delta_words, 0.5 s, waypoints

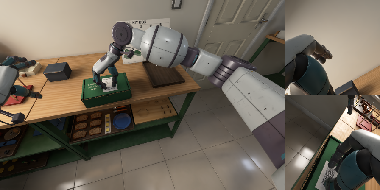R -175 376 427, 1 100 0, -95 1 -30, 25, tips 22 35 154, 30 80 154, 5 81 154. L -458 290 362, -13 62 78, 10 79 -61, 119, tips 21 14 152, 30 -129 154, 5 -130 155. Base. Camera 1325, 0 73 68, 100 0 0

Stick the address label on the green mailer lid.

R left 1 down 7 tipaway 0t500499500i500501500 L right 0t500500500i500500500m500500500 B500500500
